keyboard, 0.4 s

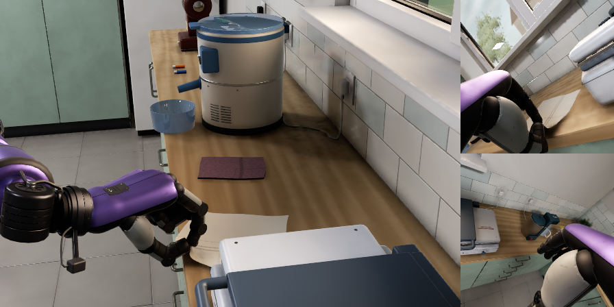R -272 229 411, 0 100 0, 81 0 -59, 168, tips 26 -19 216, 37 182 218, 7 183 219, -22 184 213, -49 181 180. L -96 649 1033, 47 82 31, -68 57 -46, 0, tips 28 -68 196, 32 -90 198, 11 -78 110, -17 -75 98, -39 -73 89. Camera 1556, -1 40 92, 100 3 0

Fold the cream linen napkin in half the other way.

L> d28 r18 w25 k9 q2 j13
